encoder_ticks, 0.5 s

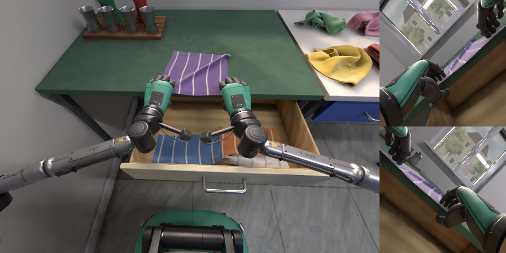R joints 52 51 -72 125 -33 -64 82, 558 -98 775, 71 0 -70, 69 17 70, 32, tips 15 24 124, 21 72 125, 4 70 125, -12 71 122, -28 72 109. L joints 47 48 -66 124 -34 -62 78, 563 92 775, 71 0 -70, -69 17 -70, 32, tips 15 -24 124, 21 -72 126, 4 -70 126, -12 -70 122, -28 -73 109. Torso joints 134. Base. Camera 197 3 1152, 52 3 -85, 4 -100 -1
2642,2628,1223,3474,1669,1319,2979,32,15,24,124,21,72,125,4,70,125,-12,71,122,-28,72,109,2580,2594,1293,3461,1659,1345,2937,32,15,-24,124,21,-72,126,4,-70,126,-12,-70,122,-28,-73,109,134,0,0,2048

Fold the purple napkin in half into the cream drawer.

2640,2628,1223,3476,1669,1317,2977,28,15,24,124,21,65,125,4,70,125,-12,71,122,-27,72,109,2572,2598,1291,3469,1654,1340,2937,29,15,-24,124,22,-66,124,4,-69,124,-12,-70,122,-28,-73,109,134,0,0,2048
